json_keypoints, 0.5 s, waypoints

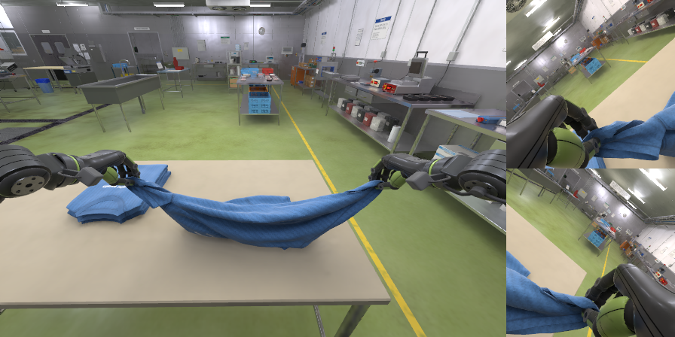R 528 -336 1047, 37 7 -93, 91 16 38, 0, tips 17 45 121, 21 59 126, 4 58 124, -13 53 122, -28 56 110. L 531 329 1057, 39 -6 -92, -91 16 -39, 0, tips 19 -46 121, 23 -61 126, 5 -58 125, -12 -53 121, -27 -55 109. Base. Head 0 31. Camera 111 0 1356, 85 0 -52, 0 -100 0
{"right": {"points": [483.2, -343.8, 1158.4, 518.8, -337.3, 1043.6, 537.0, -334.0, 1051.1], "thumb": [16.6, 44.9, 121.3], "index": [21.3, 59.0, 125.6], "middle": [3.7, 57.5, 124.2], "ring": [-12.6, 53.0, 122.0], "little": [-28.0, 55.5, 109.6]}, "left": {"points": [485.2, 336.3, 1167.5, 522.3, 330.4, 1053.1, 540.5, 327.2, 1060.9], "thumb": [18.6, -45.9, 121.4], "index": [23.2, -61.4, 125.8], "middle": [4.7, -58.3, 125.1], "ring": [-12.3, -53.4, 121.5], "little": [-27.3, -55.2, 109.3]}, "base": [0.0, 0.0, 0.000], "head": [-0.001, 0.550]}

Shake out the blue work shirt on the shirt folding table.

{"right": {"points": [452.0, -329.0, 1065.1, 468.9, -325.6, 945.9, 488.1, -322.2, 950.4], "thumb": [19.0, 67.5, 109.4], "index": [19.5, 40.0, 117.6], "middle": [4.0, 51.4, 121.3], "ring": [-12.6, 52.9, 122.0], "little": [-27.9, 55.5, 109.6]}, "left": {"points": [457.5, 333.8, 1091.6, 478.7, 330.3, 973.1, 497.7, 326.9, 978.3], "thumb": [18.9, -67.4, 110.3], "index": [19.9, -42.5, 118.3], "middle": [4.9, -50.3, 121.4], "ring": [-12.3, -53.8, 121.5], "little": [-27.2, -55.2, 109.4]}, "base": [-0.1, 0.0, 0.000]}
